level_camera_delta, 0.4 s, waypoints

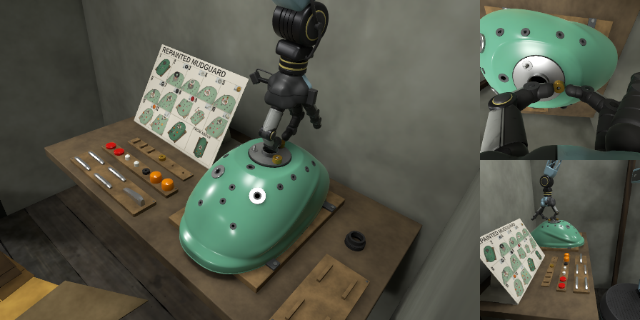R 129 416 690, 1 100 0, 63 0 78, 18, tips 0 -22 158, 30 125 157, 0 20 160, -30 124 157. Base. Camera 626, 4 57 82, 100 -7 0

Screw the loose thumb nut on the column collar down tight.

R498500500500404501500t500500500i500499501m500499500r500500500 B500500500
